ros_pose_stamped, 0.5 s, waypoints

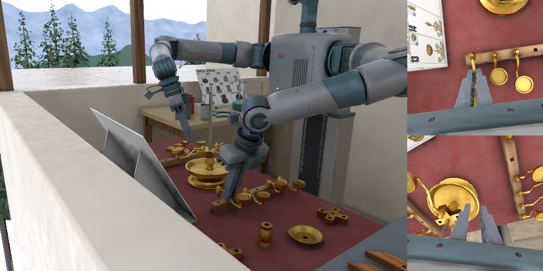R 560 -90 147, -28 18 -94, -53 -85 -1, 22. L 649 239 72, 1 -35 -94, -100 0 -1, 6. Base. Camera 1184 852 463, -57 -78 -26, -81 59 1
right_pose: {position: {x: 0.5596, y: -0.0902, z: 0.1468}, orientation: {x: -0.948, y: 0.269, z: 0.159, w: 0.049}}
right_gripper: {position: 0.0221}
left_pose: {position: {x: 0.6487, y: 0.2394, z: 0.0724}, orientation: {x: 0.695, y: -0.697, z: 0.128, w: 0.121}}
left_gripper: {position: 0.0060}
base: {forward: 0.0000, left: 0.0000, turn_left: 0.000}

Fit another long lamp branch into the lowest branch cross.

right_pose: {position: {x: 0.5148, y: -0.1543, z: 0.1283}, orientation: {x: -0.881, y: 0.442, z: 0.150, w: 0.079}}
left_pose: {position: {x: 0.5969, y: 0.1703, z: 0.1407}, orientation: {x: 0.693, y: -0.700, z: 0.123, w: 0.123}}
left_gripper: {position: 0.0002}
